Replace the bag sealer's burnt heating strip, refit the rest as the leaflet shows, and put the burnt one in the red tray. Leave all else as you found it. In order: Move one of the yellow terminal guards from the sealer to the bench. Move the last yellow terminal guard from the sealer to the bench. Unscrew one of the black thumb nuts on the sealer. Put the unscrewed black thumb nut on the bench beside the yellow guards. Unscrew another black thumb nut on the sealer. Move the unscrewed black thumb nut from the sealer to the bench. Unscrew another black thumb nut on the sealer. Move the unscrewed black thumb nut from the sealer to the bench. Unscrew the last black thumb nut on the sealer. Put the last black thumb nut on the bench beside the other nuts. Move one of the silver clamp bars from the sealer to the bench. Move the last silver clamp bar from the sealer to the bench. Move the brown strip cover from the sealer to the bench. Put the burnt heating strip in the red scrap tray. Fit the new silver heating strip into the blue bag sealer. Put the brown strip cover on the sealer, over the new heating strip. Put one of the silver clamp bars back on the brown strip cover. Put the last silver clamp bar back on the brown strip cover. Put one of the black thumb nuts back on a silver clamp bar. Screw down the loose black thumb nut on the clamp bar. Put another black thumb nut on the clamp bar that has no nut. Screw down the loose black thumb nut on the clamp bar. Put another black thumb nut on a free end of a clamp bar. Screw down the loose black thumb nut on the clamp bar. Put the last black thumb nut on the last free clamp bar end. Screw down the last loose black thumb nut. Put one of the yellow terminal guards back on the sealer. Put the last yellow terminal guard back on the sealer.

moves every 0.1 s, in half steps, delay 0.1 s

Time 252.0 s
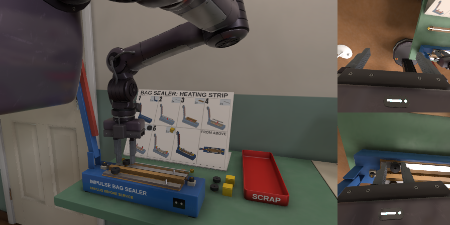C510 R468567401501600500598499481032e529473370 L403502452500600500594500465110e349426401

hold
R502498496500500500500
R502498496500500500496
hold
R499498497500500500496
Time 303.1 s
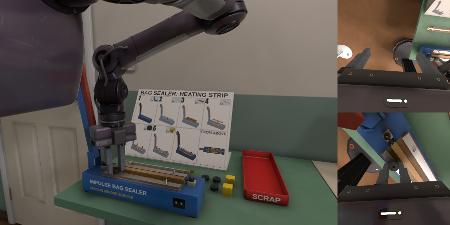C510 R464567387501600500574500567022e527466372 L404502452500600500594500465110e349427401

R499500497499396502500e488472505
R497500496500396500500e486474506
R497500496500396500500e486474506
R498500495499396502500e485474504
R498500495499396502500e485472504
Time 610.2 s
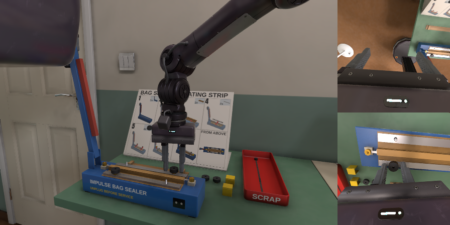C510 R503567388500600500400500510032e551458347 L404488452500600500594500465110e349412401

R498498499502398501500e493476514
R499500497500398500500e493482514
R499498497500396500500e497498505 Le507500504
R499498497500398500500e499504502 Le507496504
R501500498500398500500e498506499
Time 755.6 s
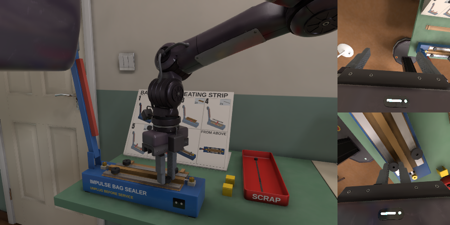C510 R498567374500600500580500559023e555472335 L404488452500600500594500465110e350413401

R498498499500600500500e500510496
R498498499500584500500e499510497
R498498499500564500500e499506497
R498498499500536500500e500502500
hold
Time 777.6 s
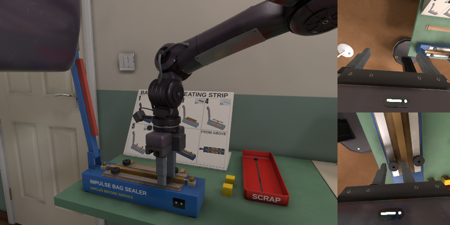C510 R498567374500600499550500587034e555472335 L404488452500600500594500465110e350413401

R501484498502498501500
R503478499
R512474504503496504500
R527472509505494507500
R544478515507492512500
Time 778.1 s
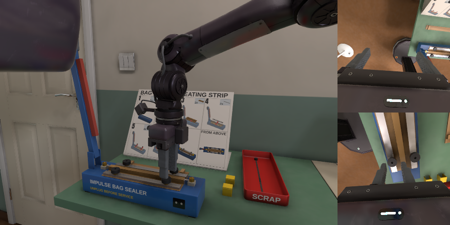C510 R500562375498600501548500588034e557470333 L404488452500600500594500465110e350413401

R557486519509492518500
R569494523508492520500
R573500523508492520505
R573502523511492519500
R573502523511492519500
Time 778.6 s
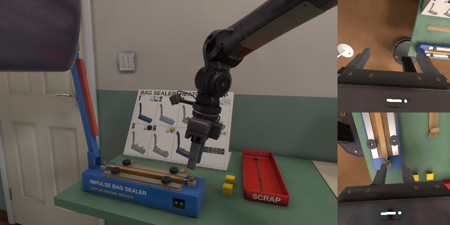C510 R518560381481598508541500591034e561465315 L404488452500600500594500465110e350413401

R568506520509494518500
R563512518508494515500
R556522517506496514497
R547530514505500513500
R536534509505502509500
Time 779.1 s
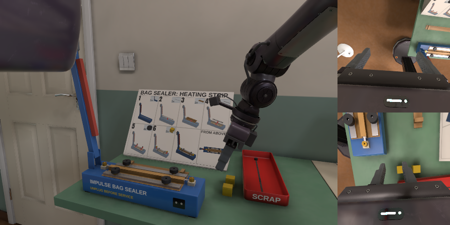C510 R535563386466593514536500593039e562464310 L404488452500600500594500465110e350413401

R526534506504500506500e497508525
R516532504
R507530504
R501524498
R499512497
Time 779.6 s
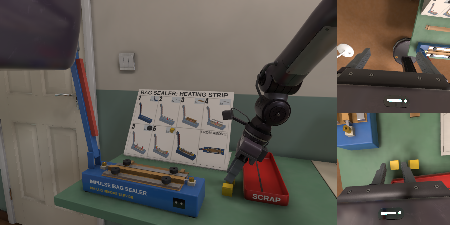C510 R542573388460591515536500593036e561467315 L404488452500600500594500465110e349413401

R499504497
hold
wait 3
R498500499
R498502499
R498504499
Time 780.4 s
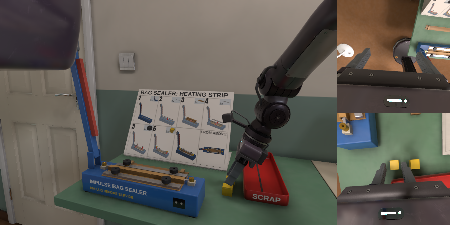C510 R542575388461591516536500593036e561468315 L404488452500600500594500465110e349413401

R498506499
R498508499
R498510499
R498510499
R498510499
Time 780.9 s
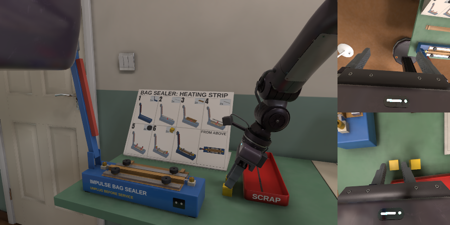C510 R542577389461591516536500593036e560469317 L404488452500600500594500465110e349413401

R498510499
R496508498
R496508498
R498510499
R498510499
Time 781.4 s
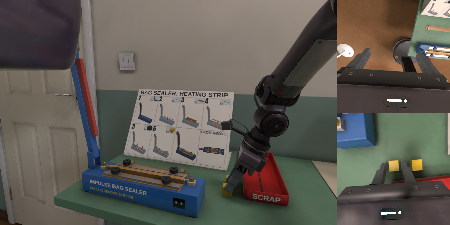C510 R542580389461591516536500593036e560471318 L404488452500600500594500465110e349413401

R498508499
R498506499
hold
hold
hold
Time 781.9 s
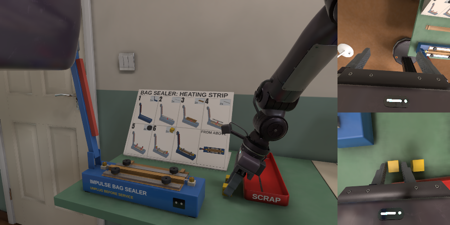C510 R542583389461591516536500593036e559472319 L404488452500600500594500465110e349413401

R499498497500500500495
hold
R498500499
hold
R498498499500500500495
hold
R498498499500500500495
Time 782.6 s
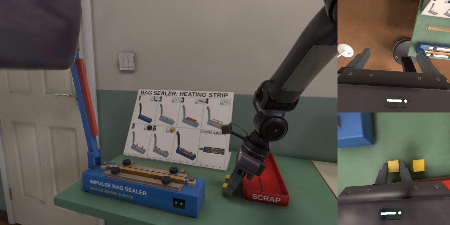C510 R542583389460591515536500593026e559472319 L404488452500600500594500465110e349413401

hold
R499498497500500500495
hold
R498498499500500500495
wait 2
R499492497e497492505 Le504492506
R499484497501500498504e499488502
R498472499e502486496
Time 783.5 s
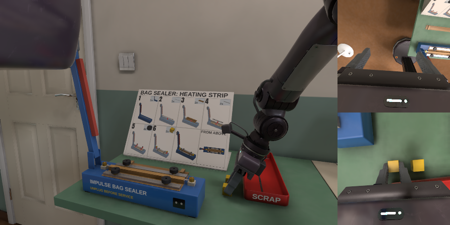C510 R542582389460590515536500593023e559471319 L404488452500600500594500465110e349412401

R496462498
R492454498
R487450500
R479446501
R469444500
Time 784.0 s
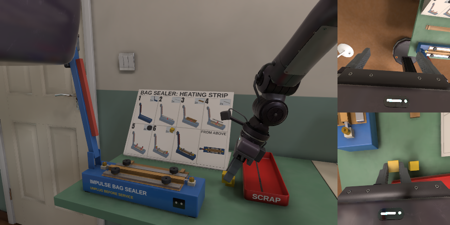C510 R541573389461591516536499593023e561466315 L404488452500600500594500465110e349412401

R459446502
R452452503
R435464506
R419478507
R409484508
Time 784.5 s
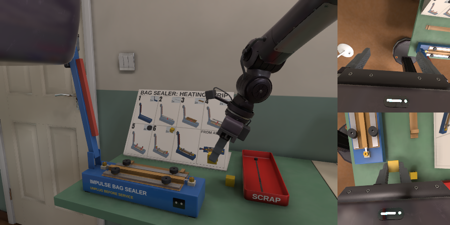C510 R528559390461591516536500593023e561463312 L404488452500600500594500465110e349412401

R409486508e497504530
R409492508e495508538
R408498510e492514543
R407500507e489520548
R407500507e486520551
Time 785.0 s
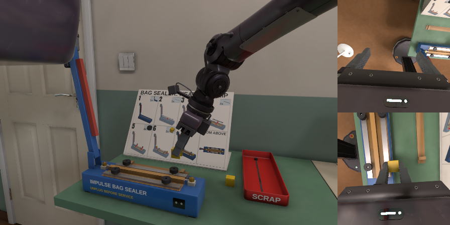C510 R503556393461591515536500593023e560465320 L404488452500600500594500465110e349412401

R407498507e482522554
R408498506e478522558
R410498507e474522561
R409496508e468522565
R409498508e464524565
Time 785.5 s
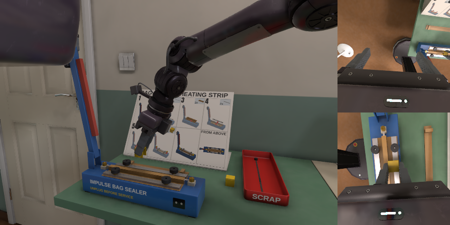C510 R477556395461591515536500593023e555471334 L404488452500600500594500465110e349412401

R413500508e458522562
R431504508e464518549
R452508507502500501500
R467510504
R477510502
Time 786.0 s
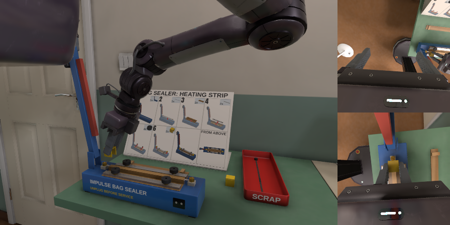C510 R456557398461591516536500593023e545477349 L403489452500600500594500465110e349412401

R488514501
R496514500
R498510499
R498504499
hold
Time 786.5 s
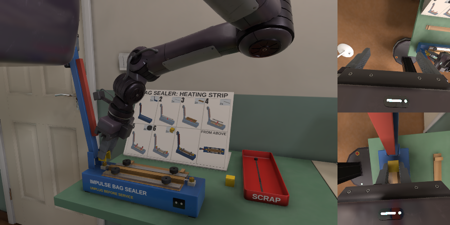C510 R453561399461591516536499593023e542480351 L403488452500600500594500465110e349412401

R501500498
hold
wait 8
R499500497
R499502497
R501504498
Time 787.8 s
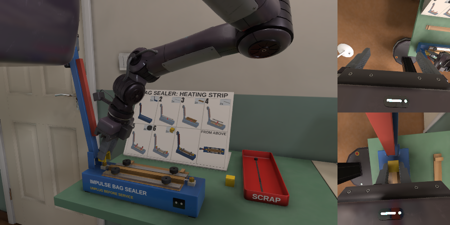C510 R452561399461591516536499593023e542480351 L404488452500600500594500465110e349412401

hold
R500502496
R500502496
R501504498
R501504498
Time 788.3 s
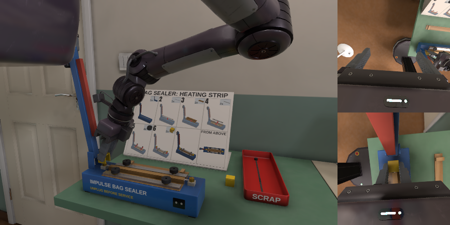C510 R452562399461591516536499593023e542480351 L404488452500600500594500465110e349412401

hold
R501502498
R501504498
R502504496
R502504496
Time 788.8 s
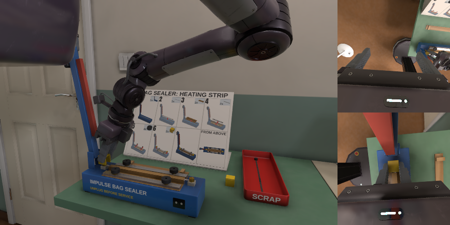C510 R452564399461591516536499593023e542481351 L403488452500600500594500465110e349412401

hold
R501502498
R499502497
R499504497
hold
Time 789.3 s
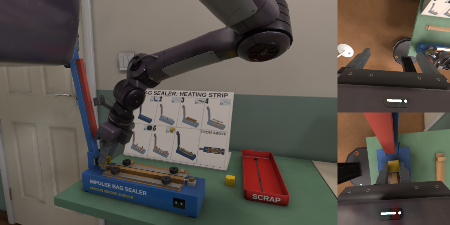C510 R452565399461591516536499593023e541481351 L404488452500600500594500465110e349412401

R501502498
R501502498
R502504496
hold
R501502498
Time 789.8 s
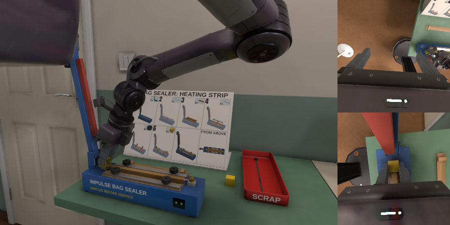C510 R452566399461591516536499593023e541482351 L403488452500600500594500465110e349412401

R501502498
R499502497
R499504497
hold
R502504496
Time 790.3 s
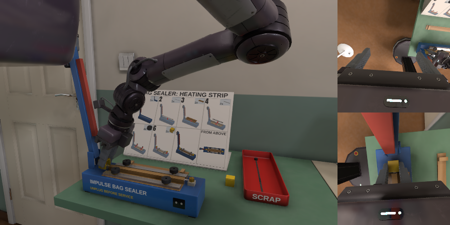C510 R452567399461591516536499593023e541483351 L404488452500600500594500465110e349412401

hold
R501504498
hold
R501498498
hold
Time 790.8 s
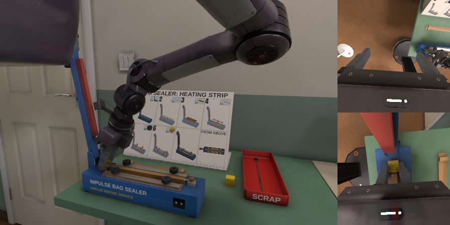C510 R452568399461591516536500593023e541483351 L403488452500600500594500465110e349412401

hold
hold
hold
hold
hold
R502496496
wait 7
R502498496
R502500496
hold
R502500496501500498514
R502500496501500498513
R502500496500500500500
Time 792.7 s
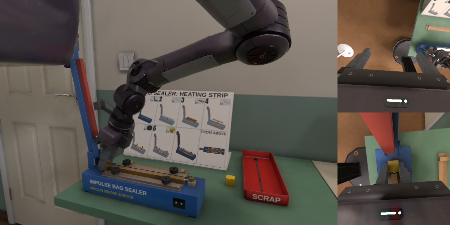C510 R452568399461591516536499593023e541483351 L403488452500600500594500465110e349412401

hold
hold
hold
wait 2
R500496500
R500492500
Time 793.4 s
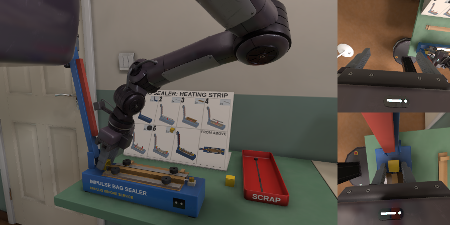C510 R452568399461591516536499593036e541483351 L403488452500600500594500465110e349412401

R501486498
R502480496
R503478499
R503476499
R508474497
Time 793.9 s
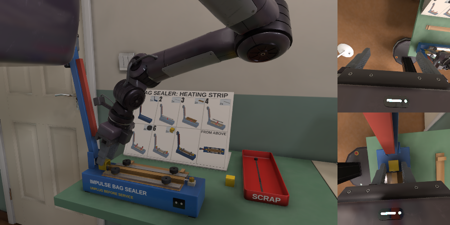C510 R453564399461591516536499593036e542481351 L404488452500600500594500465110e349412401

R517474493
R531472491
R543470490499500497500
R562480493496500494500
R578492496496500489500
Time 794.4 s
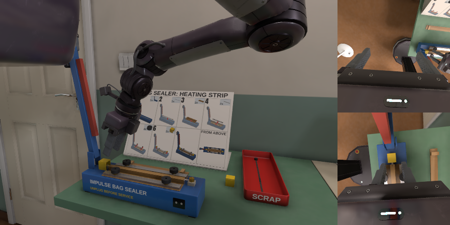C510 R459557398462591516536499593036e546477347 L403488452500600500594500465110e349412401

R589500500495500487500e521470479
R594504500494500486500
R595504502494500486500
R593502501495500487500
R593502501495500487500
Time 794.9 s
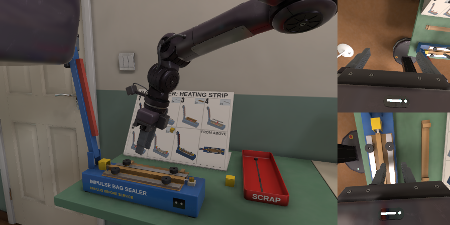C510 R481556398472595511536500593036e553470340 L404488452500600500594500465110e349412401

R593504501494500486500
R593504501494500486500
R591504501495500487500
R592504503495500487500e504484496
R590508502495500487500e504484502
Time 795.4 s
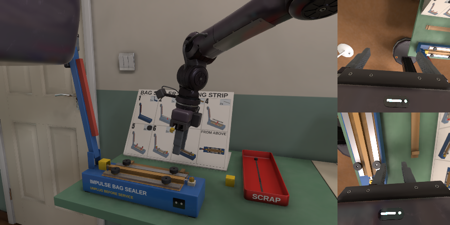C510 R510558400485599506536500593036e556466335 L404488452500600500594500465110e349412401

R589518501495500488500
R587524501496500489500
R583526503498500490500
R580528502496500489500
R564530501497500492500
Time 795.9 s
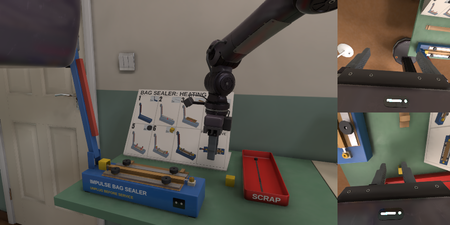C510 R535563401496600502536500593036e557464334 L404488452500600500594500465110e349412401

R548532502498500495500
R531532500
R513530500
R505528498
R501522498
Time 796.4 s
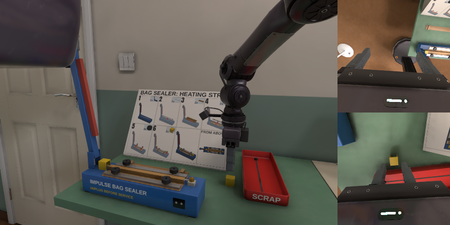C510 R547571402500600500536500593036e555467337 L404488452500600500594500465110e349412401

R499514497
R499508497
R498504499
hold
hold
